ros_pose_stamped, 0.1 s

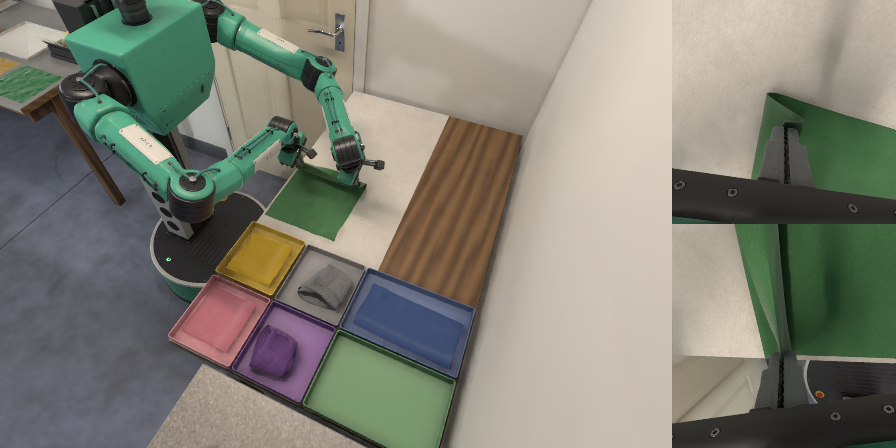R 476 92 67, 0 37 -93, 1 -93 -37, 2. L 686 89 72, 0 37 -93, 1 -93 -37, 2. Base. Camera 1026 -761 1013, -27 55 -79, 90 43 0
right_pose: {position: {x: 0.4760, y: 0.0920, z: 0.0665}, orientation: {x: -0.982, y: -0.007, z: 0.001, w: 0.188}}
right_gripper: {position: 0.0025}
left_pose: {position: {x: 0.6860, y: 0.0889, z: 0.0721}, orientation: {x: -0.982, y: -0.006, z: 0.000, w: 0.188}}
left_gripper: {position: 0.0023}
base: {forward: 0.0000, left: 0.0000, turn_left: 0.000}

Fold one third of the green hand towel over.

right_pose: {position: {x: 0.4760, y: 0.0842, z: 0.0625}, orientation: {x: -0.978, y: -0.007, z: 0.001, w: 0.208}}
right_gripper: {position: 0.0002}
left_pose: {position: {x: 0.6865, y: 0.0801, z: 0.0669}, orientation: {x: -0.978, y: -0.006, z: 0.000, w: 0.207}}
left_gripper: {position: 0.0000}
